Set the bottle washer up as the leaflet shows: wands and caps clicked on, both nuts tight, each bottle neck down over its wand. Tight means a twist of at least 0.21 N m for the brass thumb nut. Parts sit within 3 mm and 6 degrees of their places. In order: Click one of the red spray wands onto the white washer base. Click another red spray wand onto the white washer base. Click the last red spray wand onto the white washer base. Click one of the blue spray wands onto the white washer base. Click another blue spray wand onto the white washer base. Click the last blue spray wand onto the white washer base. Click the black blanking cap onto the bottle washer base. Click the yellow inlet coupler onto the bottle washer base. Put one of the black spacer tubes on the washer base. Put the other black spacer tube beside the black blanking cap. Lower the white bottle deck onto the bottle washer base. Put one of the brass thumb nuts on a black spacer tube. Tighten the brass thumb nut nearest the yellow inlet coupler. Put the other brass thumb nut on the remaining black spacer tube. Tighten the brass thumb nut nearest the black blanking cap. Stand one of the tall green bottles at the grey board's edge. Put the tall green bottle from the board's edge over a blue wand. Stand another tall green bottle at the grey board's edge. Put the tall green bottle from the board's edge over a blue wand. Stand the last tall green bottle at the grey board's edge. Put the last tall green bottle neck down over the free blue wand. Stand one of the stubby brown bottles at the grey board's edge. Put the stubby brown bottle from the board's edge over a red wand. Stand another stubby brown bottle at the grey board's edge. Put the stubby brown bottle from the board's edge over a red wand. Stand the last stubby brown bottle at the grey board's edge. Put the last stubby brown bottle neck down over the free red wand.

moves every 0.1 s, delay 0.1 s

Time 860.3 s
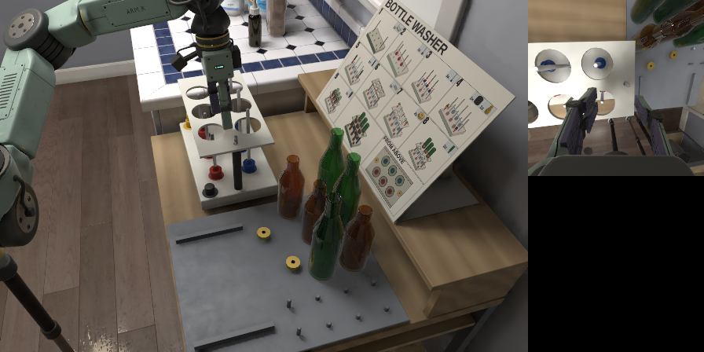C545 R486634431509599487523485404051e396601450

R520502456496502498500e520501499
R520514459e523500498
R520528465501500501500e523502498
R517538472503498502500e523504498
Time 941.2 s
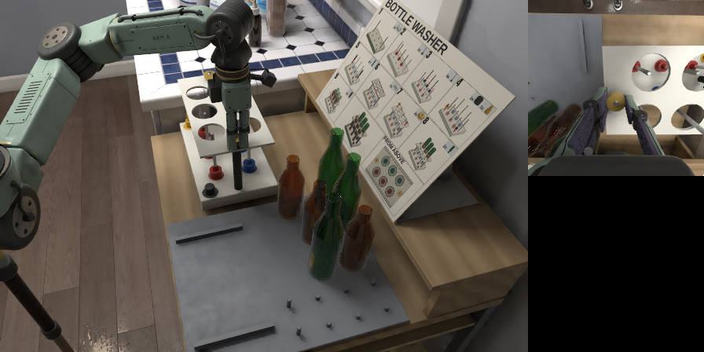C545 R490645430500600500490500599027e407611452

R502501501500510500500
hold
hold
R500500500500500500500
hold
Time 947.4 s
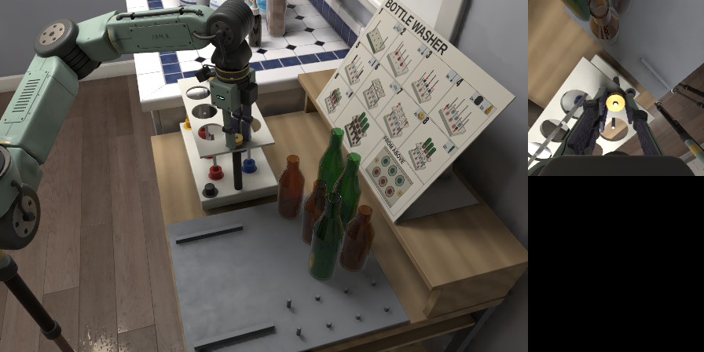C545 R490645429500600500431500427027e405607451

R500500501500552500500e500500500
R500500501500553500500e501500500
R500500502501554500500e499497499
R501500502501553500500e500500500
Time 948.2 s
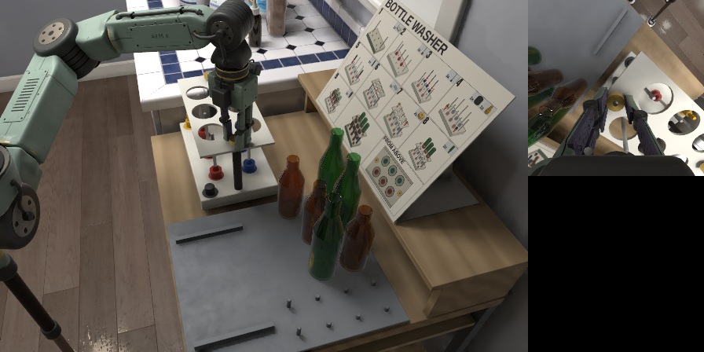C545 R490645430500600499430500572027e406607451

R501500501500552499500e501503501
R501500500500548499500e502510503
R501500500500531500500
hold
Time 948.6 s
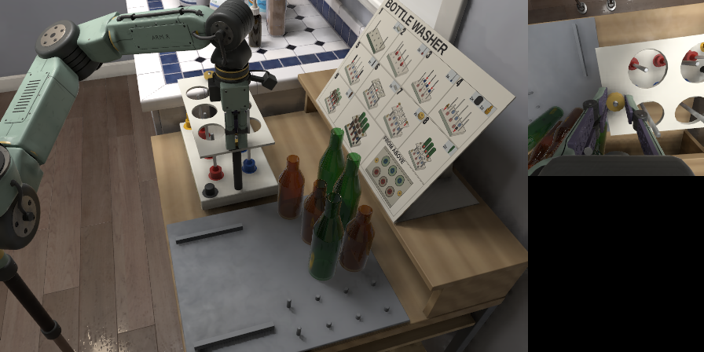C545 R490645430500600500497500600027e406610452

hold
R501500500500500499500
hold
R501500500500500500514
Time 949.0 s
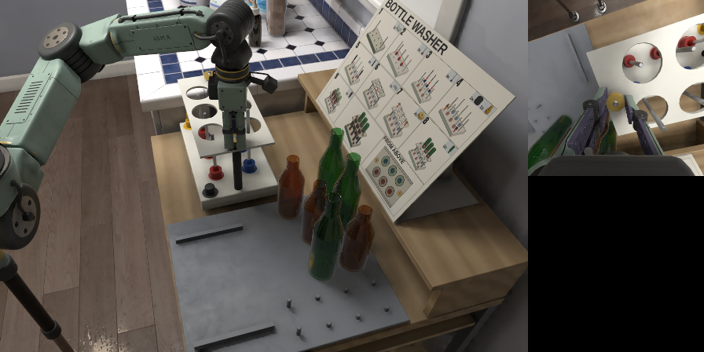C545 R490645430500600500500500600027e406610452

R501500500500500500510
hold
hold
R500500499500496500500
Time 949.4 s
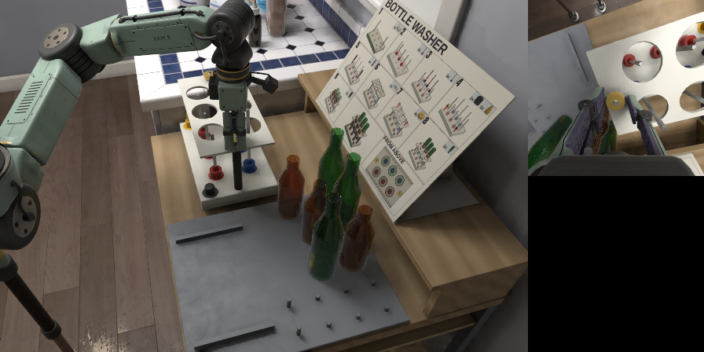C545 R490645430500600500501500600037e407610452

R500500499500478500500e497493498
R500500500500458500500
R500500501500450500500e494484496
R500500501500448500500
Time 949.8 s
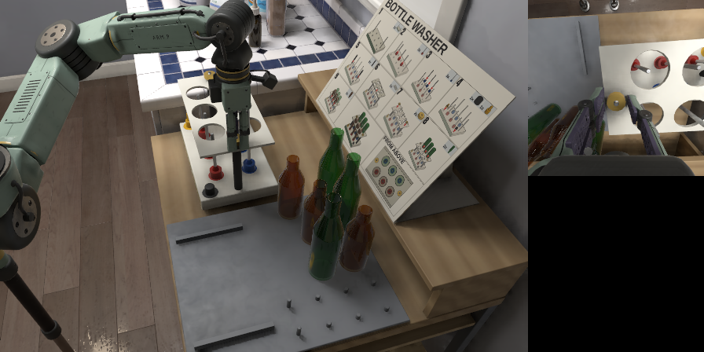C545 R490645430500600500450500587037e405605450

R500500500500448500500e494482494
R500500500500449500500
R500499500501449500500
R500499500500449500500e498496498
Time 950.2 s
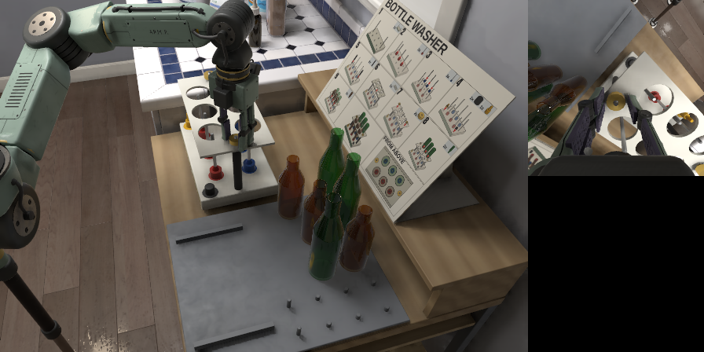C545 R490645430500600500406500535037e403598448

R500500501500448499500e499503501
R500500501500448499500e499502501
R500500500500449500500
R500500500500449500500e501500500
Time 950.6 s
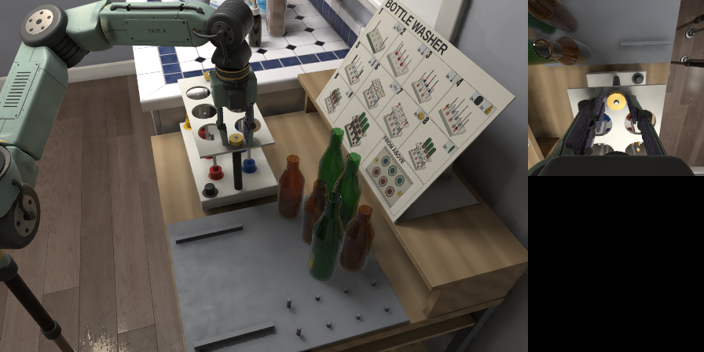C545 R490645430500600500409501457037e403598448

R500500500500449500500
R500501500500448500500e501503501
R500500500500448500500
R500501499500449500500e501504502
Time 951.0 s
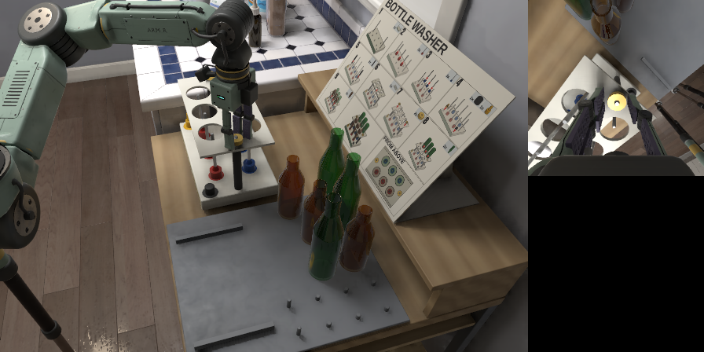C545 R490645430500600501467501406037e403598448

R500500500500449500500
R501500500500447500500e501500500
R500499500500448500500
R500500500500450500500e500503501
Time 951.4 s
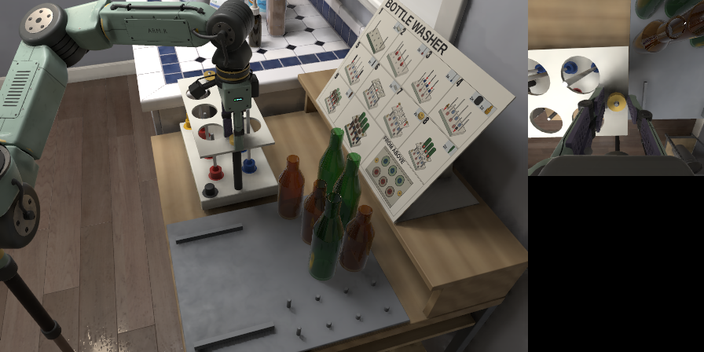C545 R490645430500600500544501410037e403598448

R500500500500449500500
R501500500500449499500e500500500
R500499500500447500500e499499500
R499500500500449500500e500502501
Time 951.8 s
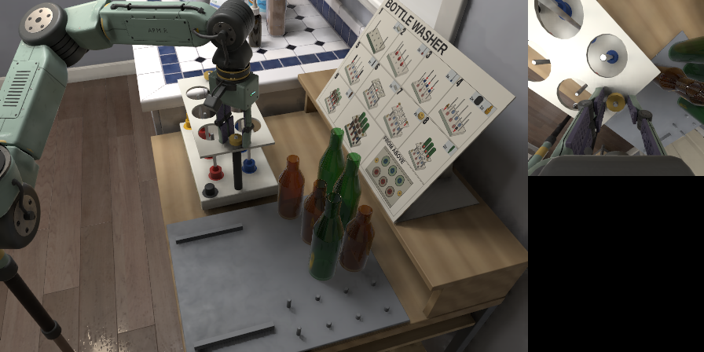C545 R490645430500600500594500467037e403598448

R500500500500448500500e500502501
R500500500500449500500e500502501
R500500500500449500500e500500500
R500500500500451500500
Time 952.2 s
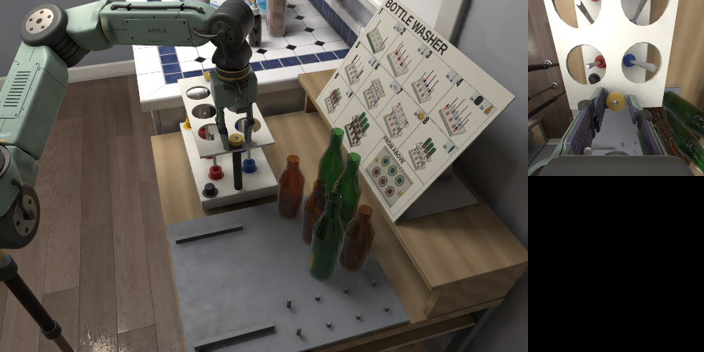C545 R490645430499600500590500543037e403599448

R500500501500469500500
hold
R500500500500499500500
hold
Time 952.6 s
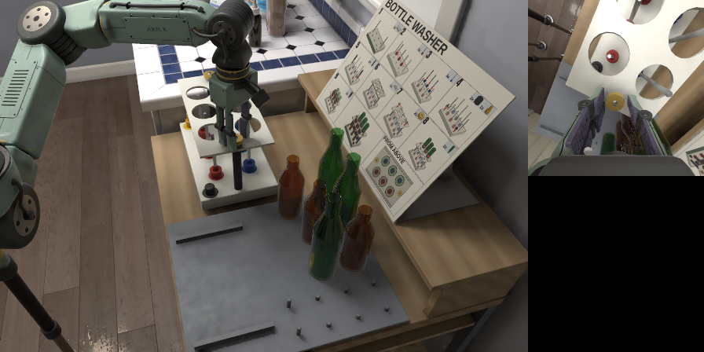C545 R490645430500600500568500573037e403597447

R500500499500504500484
R500500500500522500500
R500500501500541500500e503514506
R500500501500550500500
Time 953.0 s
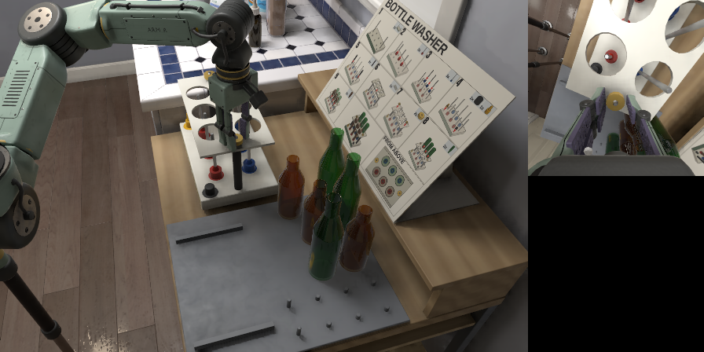C545 R490645430500600500583500555028e403600449

R500500500500551500500e505517506
R500500500500553500500
R500500500500552500493e505515504
R499500500500551500504e500501500
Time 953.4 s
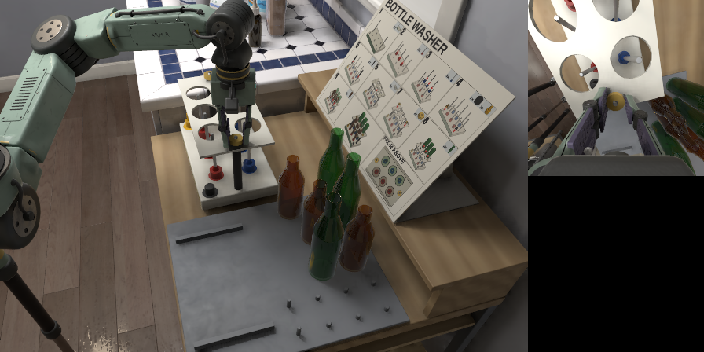C545 R490645430500600500596500471027e406608451

R499500501500552500500e499499500
R499500501500552500500e499498500
R499500501500551500500e498499500
R500500501500552500500e500501500
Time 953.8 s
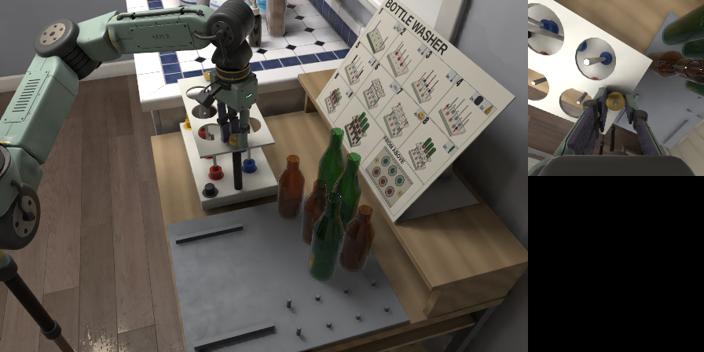C545 R490645430500600500555500416027e406607451

R500500501500552500500e499497499
R500500501500552500500
R500500501500551500500e500500500
R500500501500551500500e498496499
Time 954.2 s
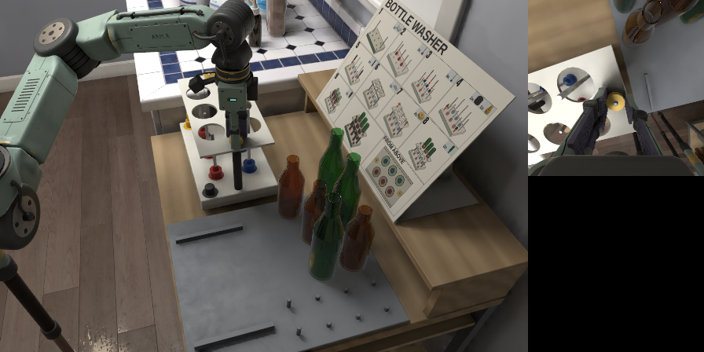C545 R490645429500600500479500402027e406607451

R500500501500551500500e500500500
R500500501500552500500e498499500
R500500501500552500500e500500500
R500500501500552500500e499497499
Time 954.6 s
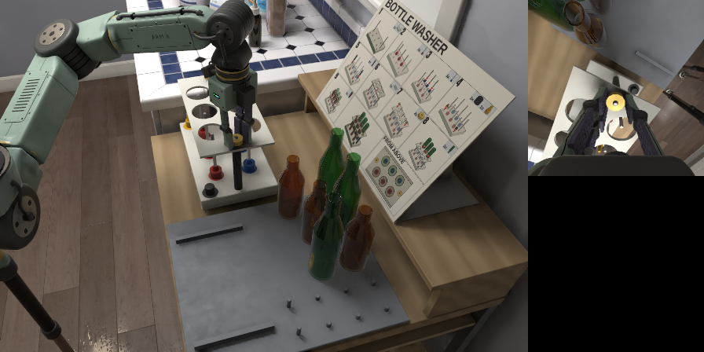C545 R490645429500600500416500446027e406607451

R500500501500551500500e500499500
R500499501500552500500e501504501
R501499501500552500500e500500500
R501500500500552500500e501501500
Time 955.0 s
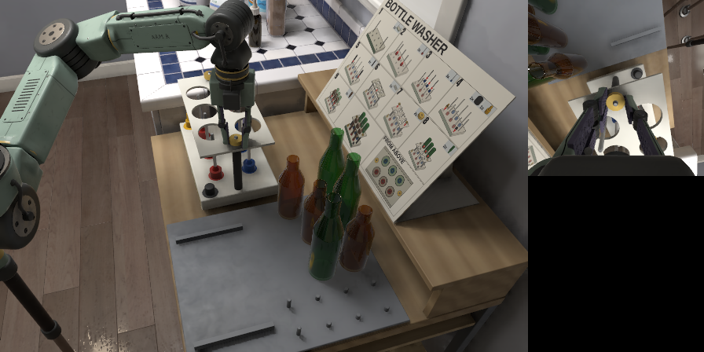C545 R490645429500600500403500522027e406607451

R500500500500551500500e499496499
R500500500500552500500e499499500
R500500499500549500500
R500500499500537500500e503508502
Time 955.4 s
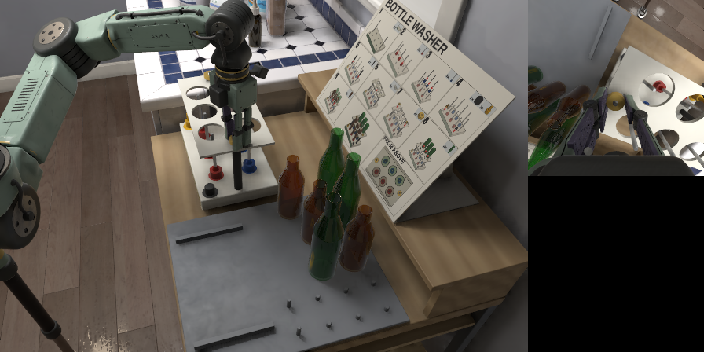C545 R490645430500600500446500584028e406609451

R499500500500482500500
hold
hold
hold
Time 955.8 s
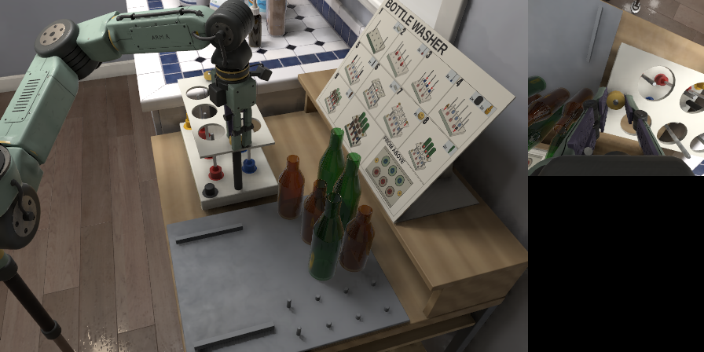C545 R490645430501600500441500581027e406608451

hold
R499500500500499501515
R499500500500499501510
hold
hold
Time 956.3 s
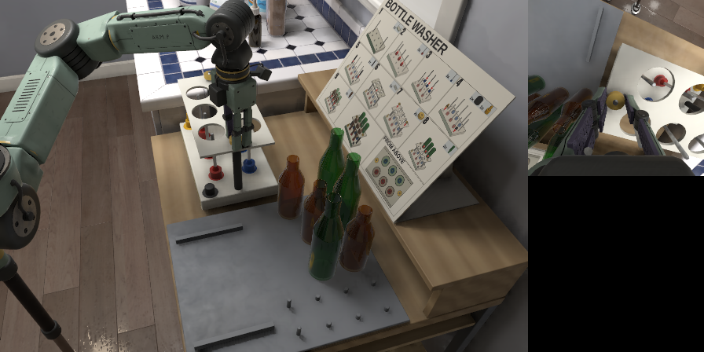C545 R490645430500600501440499580037e406607451

R499500499500493500500
R499500499500479500500e496493498
R500500500500470500500
R500500500500467500500e495489497
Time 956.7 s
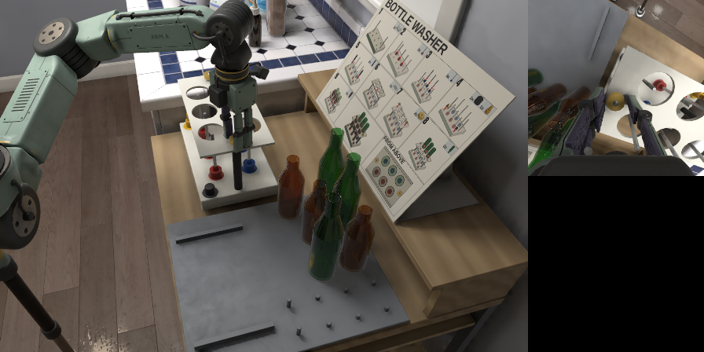C545 R490645430500600501425499566037e405605450

R500500500500475499500
R500500500500488499500
R500500499
hold
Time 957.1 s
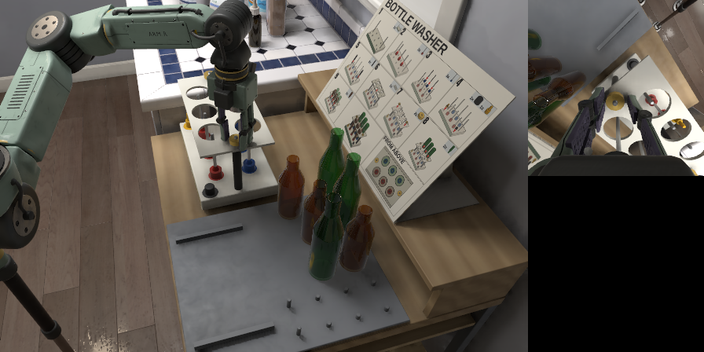C545 R490645430500600501409500541037e404603450

hold
R500500500500500500484
hold
hold
hold
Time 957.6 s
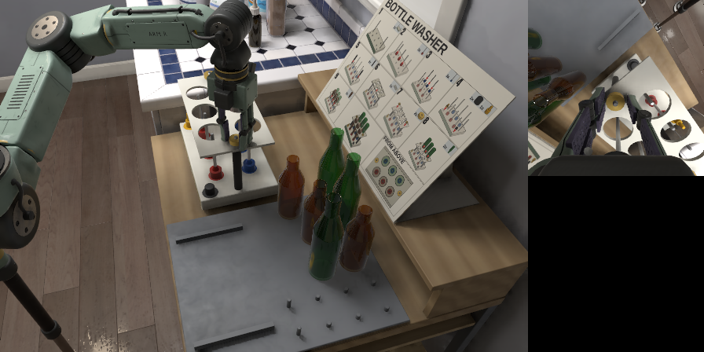C545 R490645429500600500409500541030e404603450

hold
hold
R499500500500500500493
R499500500500500500504
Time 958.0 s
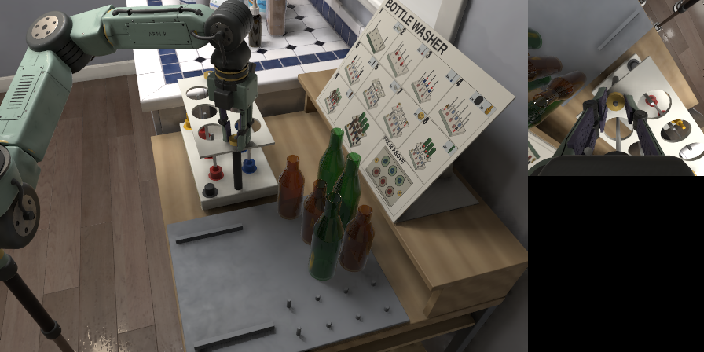C545 R490645429501600500409500541027e404603450

R500500500500507501500
R500500500500518501500e502504501
R500500500500525500500
R500499500500527500500
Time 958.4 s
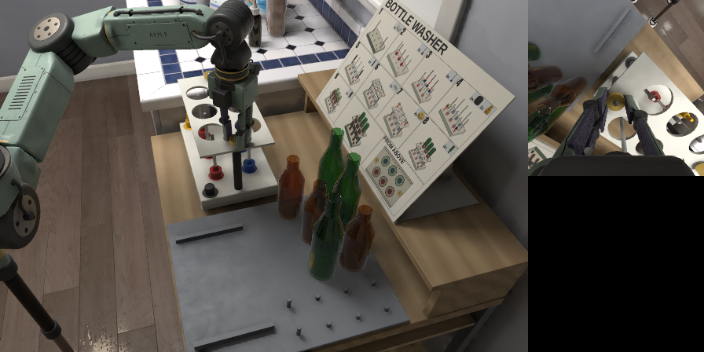C545 R490645429500600500421500561027e405605450

R500499500500528500500e503507502
R500500500500528500500
R500500499500528500500e502507502
R499500499499528500500e499497499
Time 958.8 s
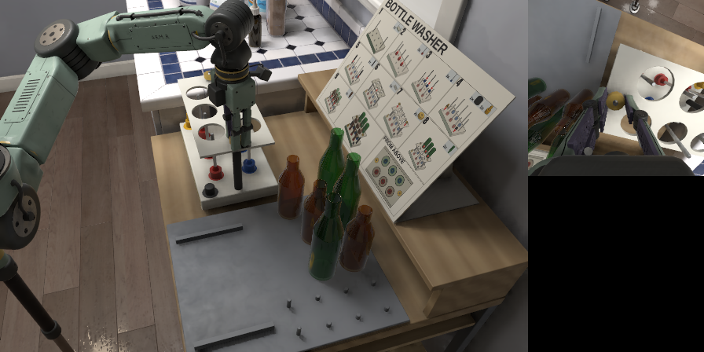C545 R490645430500600501452500588028e406608451

R499500499499528501500e497492498
R498500499500527501500
R497500499500521501500
R497500499500511501500
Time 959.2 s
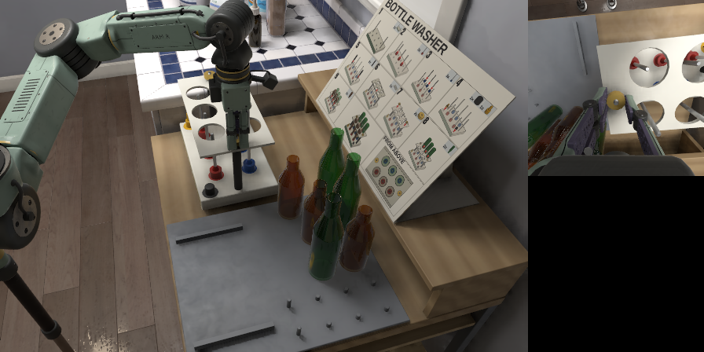C545 R490645430500600500487500599028e406608451

hold
hold
R500500500500500500500
hold
hold
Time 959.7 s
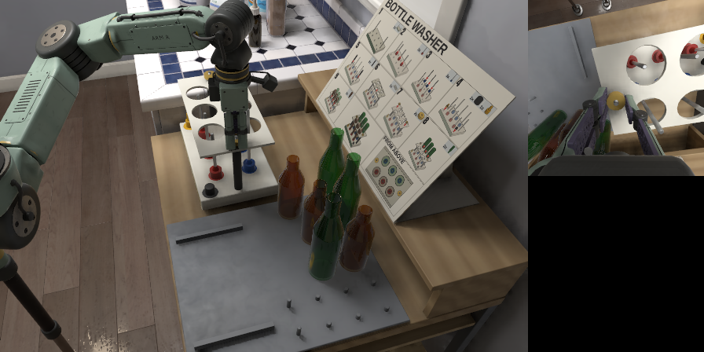C545 R490645430500600500490500599028e406608451

hold
R500500500500500500515
R500500500500500500513
hold
hold
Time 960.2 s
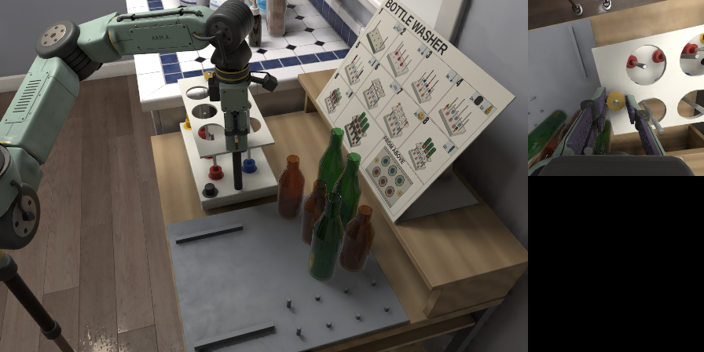C545 R490645430500600500490500599040e406608451

hold
hold
R500499500
R500490499
R500479498500501501500
